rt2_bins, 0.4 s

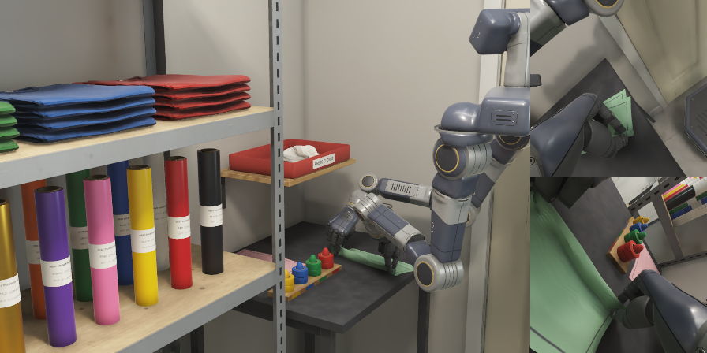R 581 -73 782, 33 0 -95, 0 100 0, 0, tips 14 39 125, 16 53 126, 6 45 63, -10 43 56, -22 42 51. L 371 -38 780, 0 0 -100, 3 100 0, 0, tips 15 -35 124, 17 -49 125, 6 -45 63, -10 -43 56, -22 -42 51. Base. Camera -461 1659 1490, 59 -77 -22, -80 -61 -2

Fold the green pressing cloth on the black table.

0 129 131 128 128 128 128 255 127 121 130 126 135 131 128 128 129 128 127 130 128 127 129 128 131 128 128 128 128 255 127 136 133 126 118 135 128 128 130 128 129 130 128 128 128 128 128 128
